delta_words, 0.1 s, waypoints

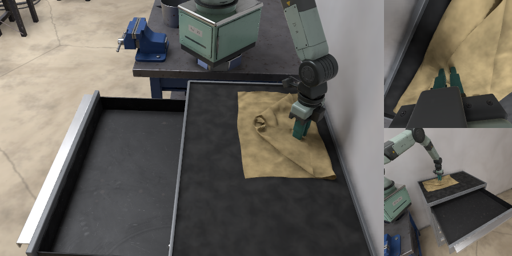R 322 727 754, 0 100 0, -74 0 -68, 14. Camera 850, 0 68 73, 100 0 0

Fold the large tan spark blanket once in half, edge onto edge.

R left 1 near 2 tipaway 0 close 7
